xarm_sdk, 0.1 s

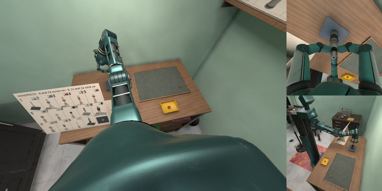R 670 24 980, 0 0 -100, -8 -100 0, 20, tips 0 -18 136, 16 9 136, -16 9 136. Base. Camera 98 -25 1493, 48 -19 -86, -36 -93 0
arm.set_servo_cartesian([669.6, 24.3, 979.6, -179.9, -0.2, -4.3])
arm.set_gripper_position(112)
arm.move_thumb(0.0, -17.9, 136.3)
arm.move_index(15.6, 9.0, 136.4)
arm.move_middle(-15.8, 9.1, 136.5)
base.move(0.0, 0.0, 0.0)

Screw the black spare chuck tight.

arm.set_servo_cartesian([669.3, 23.7, 979.4, -180.0, 0.0, -2.5])
arm.set_gripper_position(76)
arm.move_thumb(0.0, -15.5, 136.2)
arm.move_index(11.7, 7.1, 136.4)
arm.move_middle(-13.5, 8.1, 136.3)
base.move(0.0, 0.2, 0.0)
